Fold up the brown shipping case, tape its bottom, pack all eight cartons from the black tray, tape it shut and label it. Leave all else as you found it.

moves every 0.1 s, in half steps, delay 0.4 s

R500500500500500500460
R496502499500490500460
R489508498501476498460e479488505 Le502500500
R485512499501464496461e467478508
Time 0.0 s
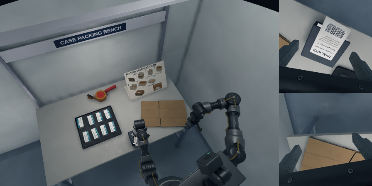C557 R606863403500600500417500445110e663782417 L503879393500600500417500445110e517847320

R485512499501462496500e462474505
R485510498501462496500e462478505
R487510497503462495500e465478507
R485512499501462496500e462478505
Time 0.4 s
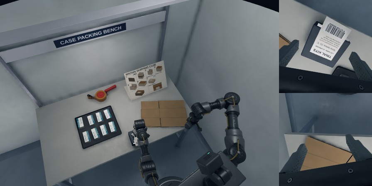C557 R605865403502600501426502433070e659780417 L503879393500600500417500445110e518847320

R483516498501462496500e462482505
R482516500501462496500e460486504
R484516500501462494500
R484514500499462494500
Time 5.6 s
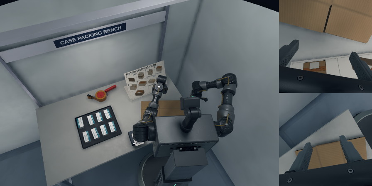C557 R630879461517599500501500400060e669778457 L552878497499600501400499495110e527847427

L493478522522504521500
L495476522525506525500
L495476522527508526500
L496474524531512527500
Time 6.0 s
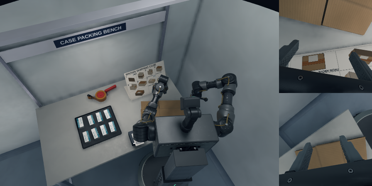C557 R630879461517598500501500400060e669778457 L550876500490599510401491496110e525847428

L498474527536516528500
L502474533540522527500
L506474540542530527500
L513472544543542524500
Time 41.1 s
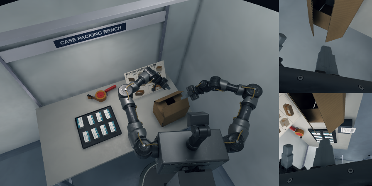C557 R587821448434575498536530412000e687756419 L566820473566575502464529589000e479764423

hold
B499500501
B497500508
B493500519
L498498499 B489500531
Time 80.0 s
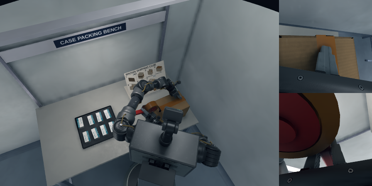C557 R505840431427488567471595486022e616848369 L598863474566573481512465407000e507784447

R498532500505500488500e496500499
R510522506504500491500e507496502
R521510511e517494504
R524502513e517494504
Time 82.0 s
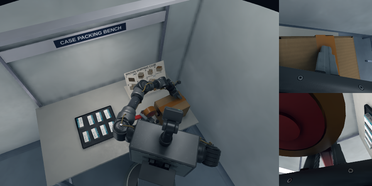C557 R504858431426490567476596488023e613851365 L598863474567572481512465407000e507784447

R505470503494500516500e500502498
R505472505493500514500e500502498
R503482505496500509500e500502500
hold
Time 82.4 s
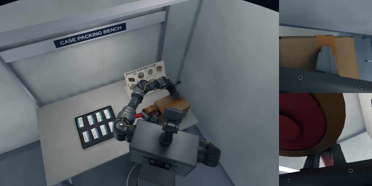C557 R506853432427487568468593484023e615850365 L598863474566572481512465407000e507784447

hold
hold
R512458505495500512500 L494498501
R523418511489500523500 L493482504
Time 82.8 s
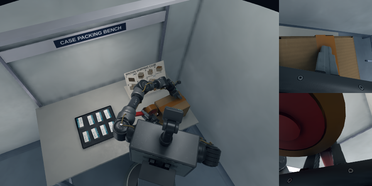C557 R507848433429483568459589480023e615851365 L598863474566572481512465407000e507784447

R529398516487500530500e517490510 L493466506
R526398514487500530500e512488514 L495458505
R528396512487500530500e510488514 L491456506
R530400511488500526500e508488517 L488460509
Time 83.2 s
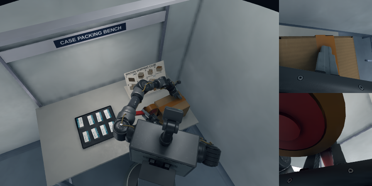C557 R509840434431480569452584476023e616851365 L598861475566573481512465407000e507783447

R530400513489500523500e507488521 L483466516
R526400514493500520500e502484526 L478470520
R519396512496500516500e498478533 L476472520
R512394507497500511500e492474541 L474472521
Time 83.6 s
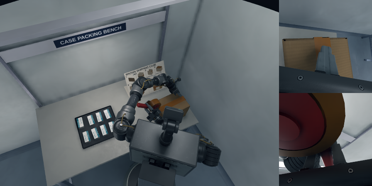C557 R515820437436473572435569467023e619848367 L596853476565573481513465407000e504776449

R505392505e488468550 L474472519
R501394504e485462557 L476472520
R498390500e480454561 L476474520
R498390499e478450563 L474474521
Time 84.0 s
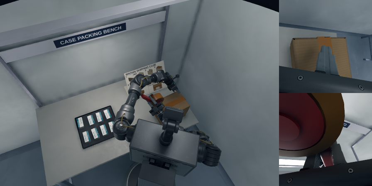C557 R520798439439470573427558464023e618844374 L591847481565573481513465407000e500772451

R497394497e480442562 L474472521
R497402497e484440560 L477474516
R500438498e491460537 L486482510
R500474498e498482515
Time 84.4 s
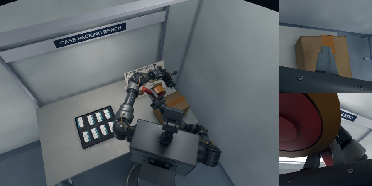C557 R520776440440470574427558464022e614836386 L586841485565573481513465407000e496768452

Re500496502 L502500500
hold
hold
R500500500
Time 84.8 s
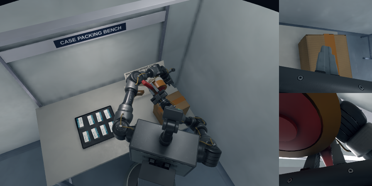C557 R519763440439470574427558464022e612828394 L583838487565573481512465407000e494766452

hold
B500500502
B501500507
B502500513
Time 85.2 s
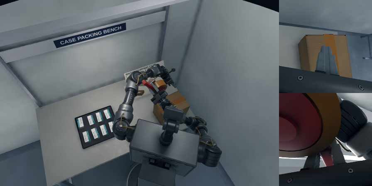C557 R520763440439469573427558464022e612828394 L583838487565573481512465407000e495766452

B502500519
B502500524
R496498499 L496498499 B503500529
L498498499 B504500534
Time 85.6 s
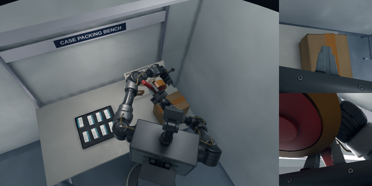C557 R518763440438469572427558462022e611828396 L580838489565573482514465408000e492766452

B504500540
B504500544
R498498499 L498500499 B505500548
R497498497 L498498499 B506500553
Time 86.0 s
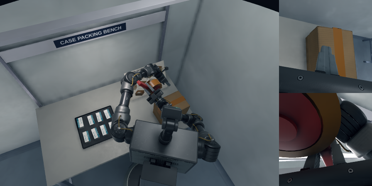C557 R509763439433469568430558457022e607828401 L568838493567573487521465409000e485766450

B506500557
B506500561
B507500564
B507501568
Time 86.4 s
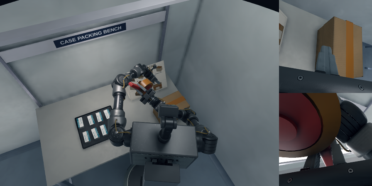C557 R492763437423469556438558447022e593828415 L541838499568573498535465413000e464766442

L498500499 B507501572
B508501573
B508501576
R500498498 B508501579
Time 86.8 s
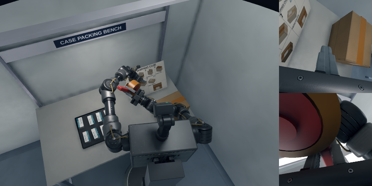C557 R471763429414469540450558436022e574828428 L507838500567573511551465422000e443766430

L501498498500498500500 B508501581
L501498498 B509501583
R499498496 B509501583
B509501585
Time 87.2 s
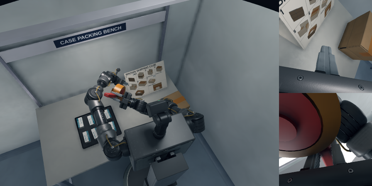C557 R451763418407469522464558427022e556828436 L473838494564573524566465434000e426766415

B509501586
B509501584
B509501585
B509501584
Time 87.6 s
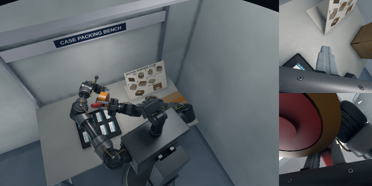C557 R428763395405469495486558420022e520828442 L427838475554573542583465456000e403766382

B509501585
B508501582
B508501582
B508501580
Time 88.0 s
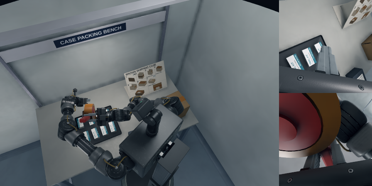C557 R415763373409469473505558418022e498828441 L396838450543573553590464476000e395766359

B508501578
B508501575
B508501573
B507501569
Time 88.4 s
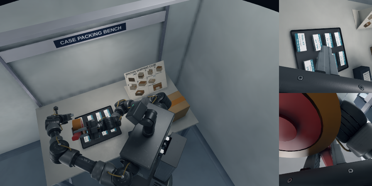C557 R407763343420469449527558423022e463828429 L367838411526573563593464502000e391766319

B506501566
L502498501 B506501563
B506501559
B506501556
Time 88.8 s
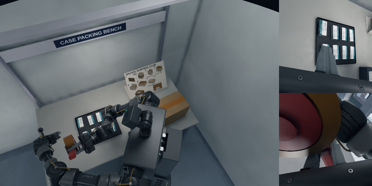C557 R406763320432469434542558430022e447828418 L353838380513573567591464521000e395766297

R500498502 B505501551
B505501546
B504501541
L503498503 B503501538
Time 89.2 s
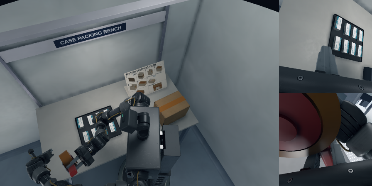C557 R410763300445469422554558439022e431828403 L346838348501573568586465538000e403766274

B503501533
B503501528
R500498502 L499500502500502500500 B502501521
L499500502 B501501517
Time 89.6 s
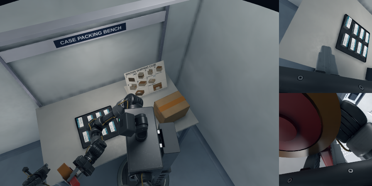C557 R414763285457469415562558447022e421828390 L345838324491573568580464549000e412766259

R499498504 L501498506 B501501512
L501498504 B501501507
hold
hold
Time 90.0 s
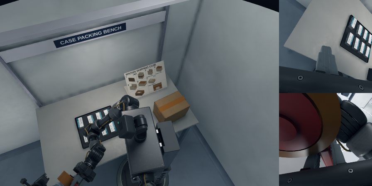C557 R418763277463469412566558452022e416828381 L346838311487573567576464554000e418766250

hold
hold
hold
R481516533512498505500 B500500500
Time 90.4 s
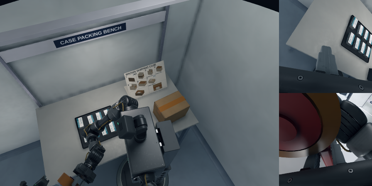C557 R419763276465469412567558453022e414828379 L346838308486573567575464556000e420766248

R459536570523496509500
R445544594527494510500
R446544598527494510500e432388675
R447542593528494512500e457382667
R446542589530494511500e481388659
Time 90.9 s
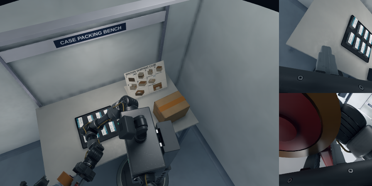C557 R417766279466473410566561457022e412826383 L347838308485573567575464556000e420766248

R445542588530496511500e501400648
R444544592530496511500
R445544594530496511500
R447546593529494509500
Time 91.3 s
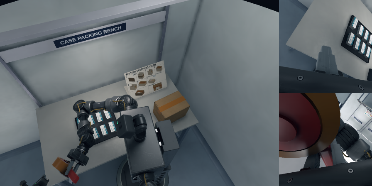C557 R405775299471488405564572471022e399807417 L346838309486573566575464556000e420766248

R449544593527494510500
R448544591528494512500
R448544591528494512500e546460571
R447546593527492510500e543462559
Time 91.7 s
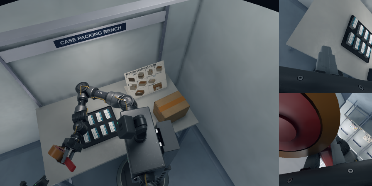C557 R393785318474506404559580489022e402790445 L346838309485573566575464556000e420766248

R447546593525490510500e539468548
R447546595525488510500
R449544593525488508500
R449544593527488508500
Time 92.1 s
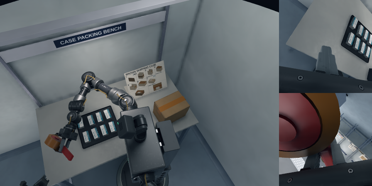C557 R381796339479524405553584509022e414779466 L346838308485573566575464556000e420766248

R450546590527488510500
R451546592527486510500
R455544595525486510500
R460544598525486510500e500474500
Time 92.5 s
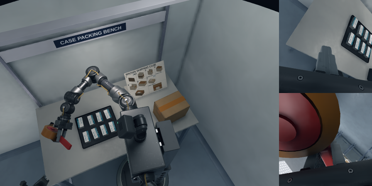C557 R370806359486539409547584529022e420775472 L346838309485573566575465556000e420766248

R467548601527486510500e494472499
R475548599529486509500e491474496
R488550602529484509500e495478497
R499548605529482509500e498474500
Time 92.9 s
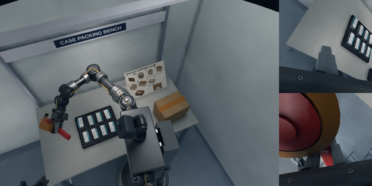C557 R361814376491552415539580545022e420772473 L346838309485573566575464556000e420766248

R512548606527480508500
R524546605526480506500
R533546603526478504500
R543544599523478503500
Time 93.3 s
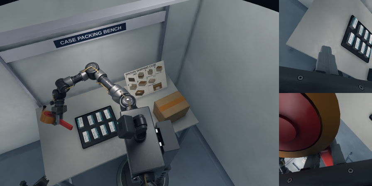C557 R357825398497567426529572563022e419767472 L346838309485573566575464556000e420766248

R550544597524478504500
R557544597524480504500
R558542595524480504500
R559542597523480503500
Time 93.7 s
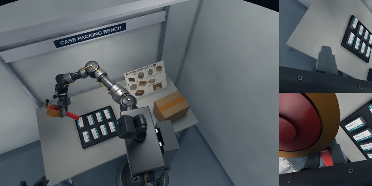C557 R362834419505578438516561578022e420764473 L346838309486573566575464556000e420766248

R557542597521480503500
R557544599521480503500
R557542597521480503500
R556540595521480501500e522500515
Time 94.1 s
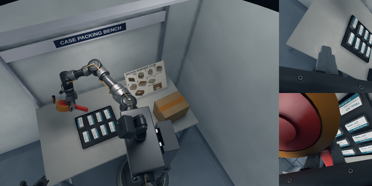C557 R375845442512588454502546589022e426763478 L346838309485573566575464556000e420766248

R554538594520480499500e517500512
R554540594520478497500e512506507 Le498500499
R556542595519478495500e516512508
R554538594517478496500
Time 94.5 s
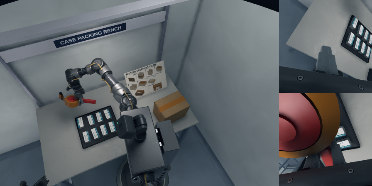C557 R386854462517594469488533594022e431764482 L346838309486573566575464556000e420766248

R556534593517478496500
R560536594517478496500
R560536594518480498500e525524517
R561538596518478498500e529528518
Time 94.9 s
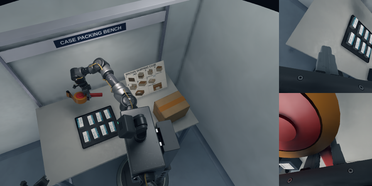C557 R397863482524596485475521594022e434766483 L346838309485573566575464556000e420766248

R560536594517478496500e527526516
R558538595517478496500e524528515
R554534594518480498500e524524513
R552530588516480498500e521520509
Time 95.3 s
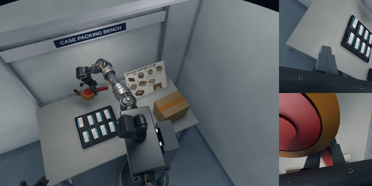C557 R410871502529596502461510591022e438770486 L346837309485573566575465556000e420765249

R537518557510486500500e514514507
Re510506506
R500498500500500502500
hold
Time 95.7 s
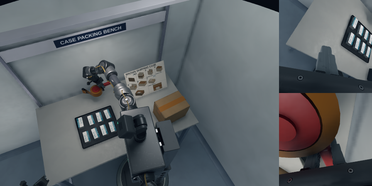C557 R420878520531593517449502586022e441775487 L346838309485573566575465556000e420766248

hold
hold
hold
R501496498496500501500
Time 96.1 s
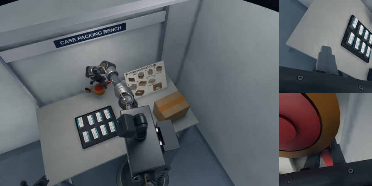C557 R423880525531593521445499584022e443777488 L346838309485573566575465556000e420765249

hold
hold
R501496498
hold
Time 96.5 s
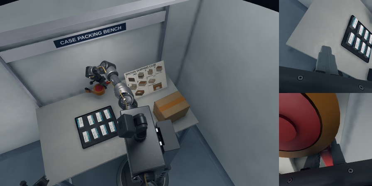C557 R423880525531593521445499584022e443777488 L346838309485573566575465556000e420765249

hold
R500540498e488530493
R498584499
R494606499
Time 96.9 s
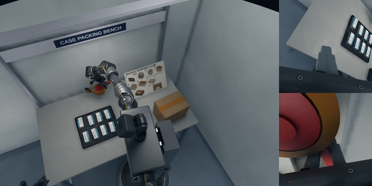C557 R423880525531593520445500584022e443777488 L346838309485573566575465556000e420765249

R494602499
R498576499
R500546498
R500526500
